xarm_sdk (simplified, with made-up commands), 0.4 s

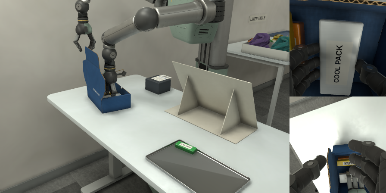R 623 -202 1016, 0 0 -100, -99 -13 0, 34, tips 0 -27 145, 23 25 146, 0 25 147, -23 25 147. L 535 43 803, 0 0 -100, -14 99 0, 51, tips 0 35 145, 23 -34 146, 0 -33 147, -23 -33 146. Base. Camera 822 1363 1361, -32 -87 -38, -94 34 2
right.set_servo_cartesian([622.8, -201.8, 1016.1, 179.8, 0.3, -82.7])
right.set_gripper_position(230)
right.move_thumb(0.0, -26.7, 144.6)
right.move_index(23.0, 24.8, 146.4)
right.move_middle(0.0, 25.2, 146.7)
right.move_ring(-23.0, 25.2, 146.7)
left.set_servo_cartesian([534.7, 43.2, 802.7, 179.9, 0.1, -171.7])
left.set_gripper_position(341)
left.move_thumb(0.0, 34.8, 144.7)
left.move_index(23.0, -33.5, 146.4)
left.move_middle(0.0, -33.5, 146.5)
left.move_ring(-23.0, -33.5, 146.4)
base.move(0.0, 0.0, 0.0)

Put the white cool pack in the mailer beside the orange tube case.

right.set_servo_cartesian([622.8, -202.0, 1016.0, 179.8, 0.3, -82.7])
right.set_gripper_position(227)
right.move_thumb(0.0, -26.9, 144.4)
right.move_index(23.0, 24.4, 145.8)
right.move_middle(0.0, 25.0, 145.9)
right.move_ring(-23.0, 25.1, 146.8)
left.set_servo_cartesian([534.9, 41.2, 776.0, 180.0, 0.2, -171.7])
left.set_gripper_position(240)
left.move_thumb(0.0, 16.8, 140.7)
left.move_index(23.0, -23.9, 144.5)
left.move_middle(0.0, -22.7, 144.6)
left.move_ring(-23.0, -23.8, 144.5)
base.move(0.0, -0.1, 0.0)
